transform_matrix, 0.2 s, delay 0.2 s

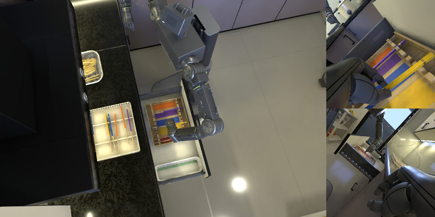R 203 -391 218, 9 33 -94, 25 91 34, 1, tips 19 27 105, 18 52 106, 4 29 64, -7 28 54, -17 30 50. L 249 314 54, -2 -9 -100, 22 97 -9, 0, tips 17 -33 105, 18 -49 106, 5 -29 64, -8 -28 55, -17 -30 49. Base. Camera 508 748 1847, -14 -30 -94, -90 44 -1
right matrix: -0.965 0.248 0.092 0.203 0.264 0.906 0.331 -0.391 -0.001 0.344 -0.939 0.218; gripper: 0.001; thumb: 0.019 0.027 0.105; index: 0.018 0.052 0.106; middle: 0.004 0.029 0.064; ring: -0.007 0.028 0.054; little: -0.017 0.030 0.050
left matrix: -0.974 0.224 -0.022 0.249 0.225 0.970 -0.092 0.314 0.000 -0.094 -0.996 0.054; gripper: 0.000; thumb: 0.017 -0.033 0.105; index: 0.018 -0.049 0.106; middle: 0.005 -0.029 0.064; ring: -0.008 -0.028 0.055; little: -0.017 -0.030 0.049
base: 0.000 0.000 0.000

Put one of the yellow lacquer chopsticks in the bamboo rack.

right matrix: -0.965 0.247 0.092 0.202 0.264 0.906 0.332 -0.391 -0.002 0.345 -0.939 0.218; ring: -0.007 0.028 0.055; little: -0.016 0.029 0.050
left matrix: -0.974 0.225 -0.018 0.250 0.226 0.970 -0.088 0.314 -0.003 -0.090 -0.996 0.052; thumb: 0.017 -0.040 0.103; index: 0.017 -0.042 0.103
